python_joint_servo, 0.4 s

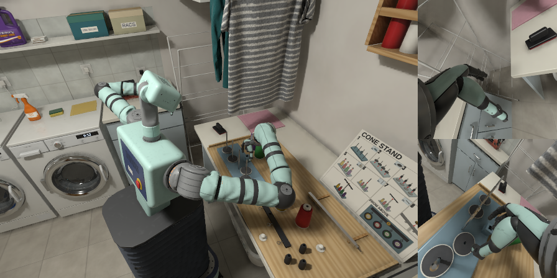R joints 65 57 -43 109 122 -91 21, 445 -116 117, -21 -5 -98, 33 94 -12, 45, tips 13 0 101, 12 78 102, 5 36 63. L joints 99 126 -96 134 88 -66 77, 382 441 159, 0 0 -100, -94 -34 0, 81, tips 13 10 103, 18 -89 104, 3 -90 105. Torso joints 229. Base. Camera -172 -702 861, 45 66 -60, 80 -60 -6
right.servo_j([1.128, 0.987, -0.746, 1.905, 2.125, -1.592, 0.370])
right.gripper.move(0.045)
right.move_thumb(0.013, 0.000, 0.101)
right.move_index(0.012, 0.078, 0.102)
right.move_middle(0.005, 0.036, 0.063)
left.servo_j([1.725, 2.195, -1.669, 2.342, 1.534, -1.145, 1.343])
left.gripper.move(0.081)
left.move_thumb(0.013, 0.010, 0.103)
left.move_index(0.018, -0.089, 0.104)
left.move_middle(0.003, -0.090, 0.105)
torso.move(0.229)
base.move(0.000, 0.000, 0.000)

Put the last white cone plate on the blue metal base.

right.servo_j([1.099, 0.916, -0.753, 1.671, 2.410, -1.734, 0.068])
right.move_thumb(0.014, 0.000, 0.101)
right.move_index(0.013, 0.078, 0.101)
right.move_middle(0.005, 0.037, 0.063)
